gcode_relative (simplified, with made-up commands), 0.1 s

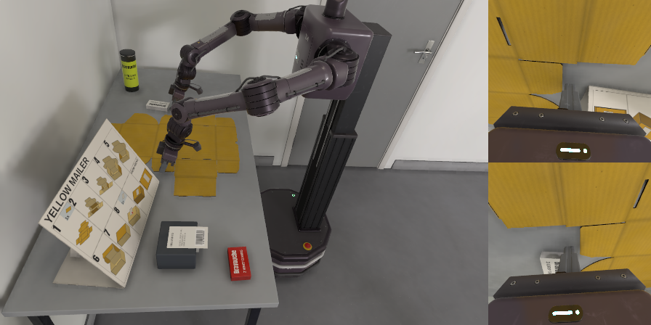R 644 -217 28, 34 -2 -94, 0 100 -2, 0. L 644 227 30, 34 1 -94, 0 100 1, 0. Base. Camera 498 1140 855, -13 -75 -64, -99 8 11

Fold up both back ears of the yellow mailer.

T1 G91 G1 X0.6 Y0.5 Z-2.5 A0.0 B0.0 C0.0 S0.1
T2 G91 G1 X0.1 Y0.1 Z-3.8 A0.0 B0.0 C0.0 S0.5
